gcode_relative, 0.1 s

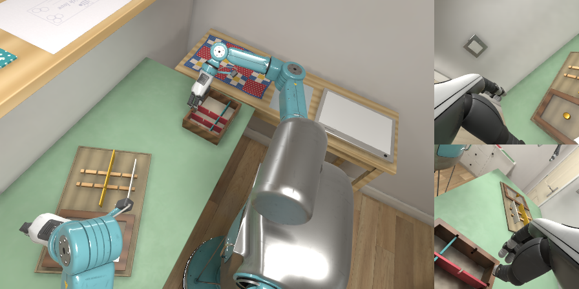R 452 -406 946, 2 4 -100, 24 97 5, 15, tips 16 32 125, 21 62 126, 4 62 125. L 504 260 1156, 0 0 -100, -100 0 0, 96, tips 15 12 123, 21 -106 124, 4 -106 125. Base. Camera 273 341 1779, 4 -58 -81, -92 -33 19

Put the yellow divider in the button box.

T1 G91 G1 X10.8 Y15.7 Z0.1 A0.0 B-0.1 C-2.7 S15.3
